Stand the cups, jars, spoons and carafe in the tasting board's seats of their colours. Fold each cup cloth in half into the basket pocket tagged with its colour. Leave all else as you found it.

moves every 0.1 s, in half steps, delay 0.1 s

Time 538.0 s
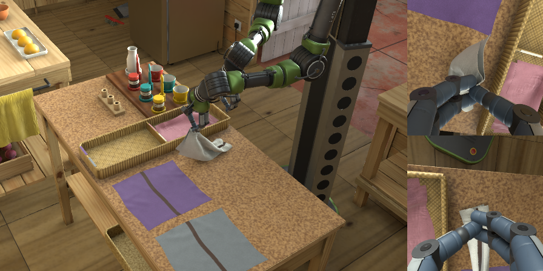C538 R534761628511598486568483429000t500500641i512503645m488503645e573700703 L502761597492600506431490572000t500501641i512493645m488496644e598703616

R488542521500514500500 L473538538502514502500
R485542529500512500500 L470536541502512500500
R481540534500512500500 L468536545500512498500
R476538540502510502500 L463536549500510498500
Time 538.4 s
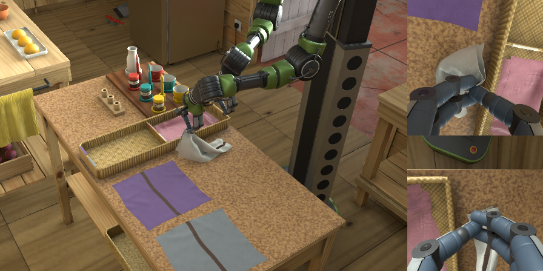C538 R531767632510598486563483424000t500500641i512503645m488503645e573700704 L497767603493599507437489577000t500501641i512493645m488496644e594702615

R474536542502510502500 L461538551498510496500
R472534542504508504500 L461536553498508498500
R472532542504506504500 L463534553498506498500
R472530542506506505500 L465532551498506500500
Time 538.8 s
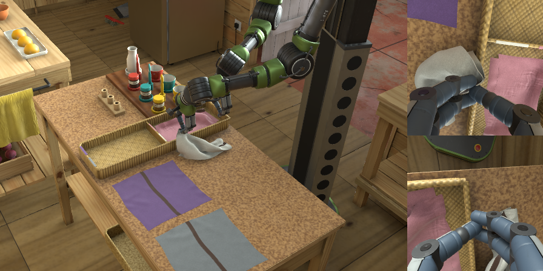C538 R527773638508599486559484421000t500500641i512503645m488503645e572701707 L491773611495600507441491580000t500501641i512493645m488496644e587700615

R474530544506506505500 L467530549498504500500
R474530544506504505500 L470528547498504500500
R474528544 L470526545
R474526542504502504500 L472522544
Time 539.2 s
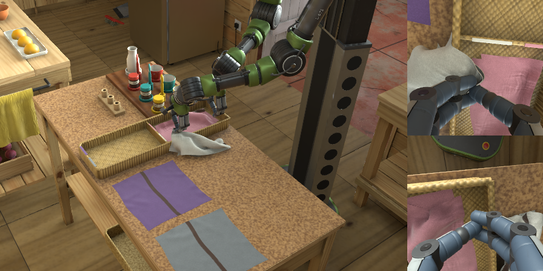C538 R523778645505599489557488419000t500500641i512503645m488503645e572701709 L486778619496600506443493582000t500502641i512493645m488496644e580698616

R476522540 L474520544
R475520538 L476518542
R475518538502500502500 L476518540
R477516538 L477516538
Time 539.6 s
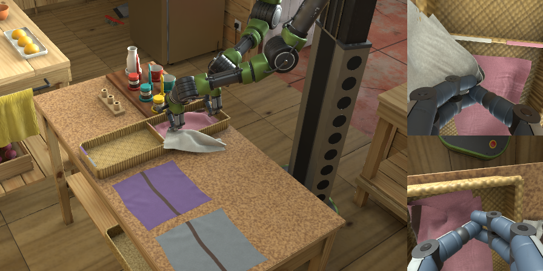C538 R518782651504599490556490418000t500500641i512503645m488503645e572702711 L481782625496600506443493582000t500502641i512493645m488496644e574696618

R478514538 L475512536
R477510538504500502500 L477510536
R475508536 L475508538
R475506538506500503500 L476506540498500500500
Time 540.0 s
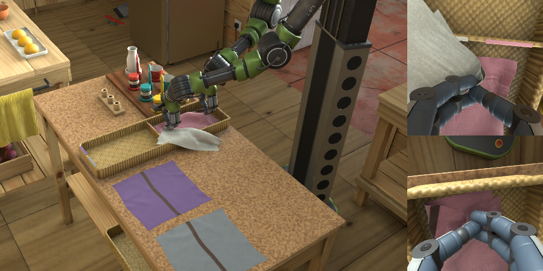C538 R514785657504600492557491418000t500500641i512503645m488503645e572702713 L477784631496600506443493582000t500502641i512493645m488496644e568693619

R475504538 L474502540498500498500
R477504534506500501500 L479502536
R481502528 L481500530
R490500519
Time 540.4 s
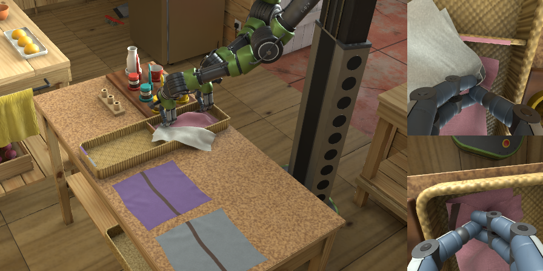C538 R510786663503600494557494418000t500500641i512503645m488503645e572702715 L473785637497600505443494582000t500502641i512493645m488496644e562689621

hold
R500498504
hold
hold
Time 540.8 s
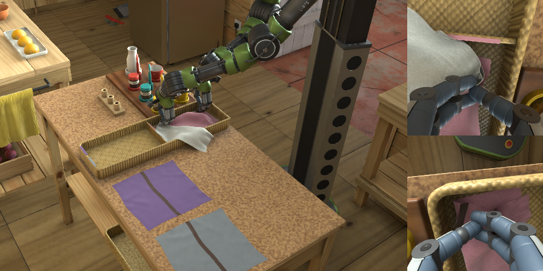C538 R509786665503600495557494418000t500500641i512503645m488503645e571702715 L472785639497600505443494582000t500501641i512493645m488496644e559688622

hold
hold
R502490502 L506486497498500500500
R504482502498500500500t500506496i500493496m500493496 L511476491
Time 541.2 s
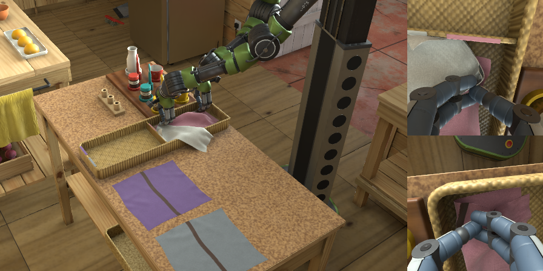C538 R509786665503600495557494418000t500500641i512503645m488503645e571702715 L472785639497600505443494582000t500501641i512493645m488496644e559688622

R506474503496500498500t500496501i500501500m500501500 L517462487
R508468501t500489504i500507502m500507502 L520454484500498500500
R506464501494500497500t500487504i500509502m500509502 L524448480
R506462503494500497500t500490503 L526444478500496500500
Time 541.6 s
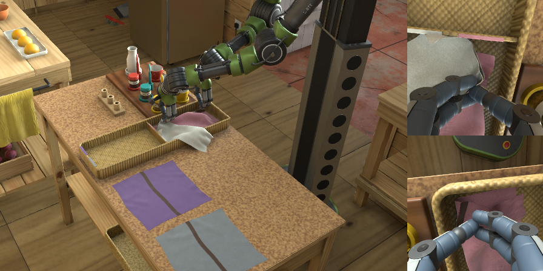C538 R510782665504600494557493418000t500494644i512507646m488507646e573703717 L474780637497600504442495582000t500501641i512493645m488496644e565691622

R506462503t500492501i500507500m500507500 L530444477500496500500
R506464503498498498500t500496500i500504500m500504500 L530446475500494500500
R506466501498496498500t500495500i500506500m500506500 L535446473500492500500
R506468501498494498500t500496500 L539446469500488500500
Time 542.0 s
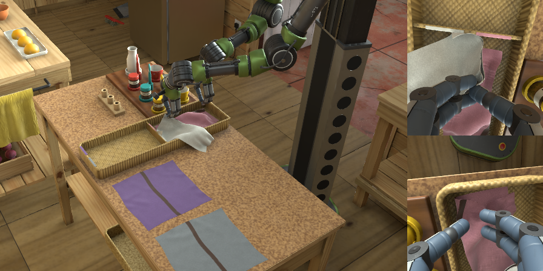C538 R510776665505599491557490418013t500484645i512515646m488515646e574703719 L478771633497600504440494580000t500501641i512493645m488496644e574696621

R506470499500490500500t500494500i500507500m500507500 L543444464500482498500
R506472499500484502500t500496500i500504500m500504500 L548446458500474498500
R506474497500478502500t500494500i500506500m500506500 L552446454500468498500
R504476496498474502500t500496500 L556448455500464498500
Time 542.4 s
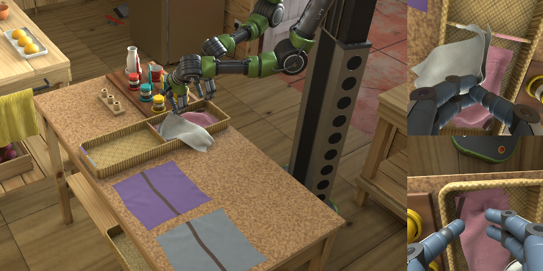C538 R511771665506599491562490422025t500478645i512521647m488521647e575703720 L485763627497600504432494573000t500501641i512493645m488496644e583699620

R505478494498472502500t500495500i500505500m500505500 L558452453502462498500t500489494
R507480495498472504500t500497500i500503500m500503500 L562460453502462498500
R507484495498472504500 L565468452500462498500
R509486495500470504500 L567474450500462498500
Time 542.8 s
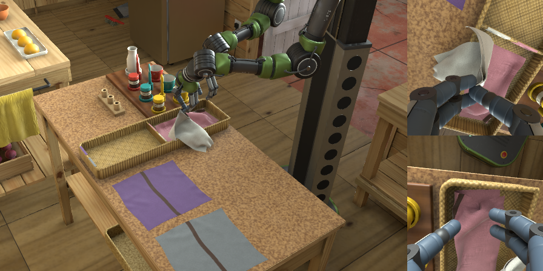C538 R512768664506599491573490432035t500473645i512526647m488526647e577704722 L494755619496600505419494558000t500501641i512493645m488496644e594702620

R509488491500470504500 L569478450500460498500
R509488487500468504500 L571480450500460498500
R512488483501466506500 L573482450500458496500
R512490481501464506500 L575482448500458496500
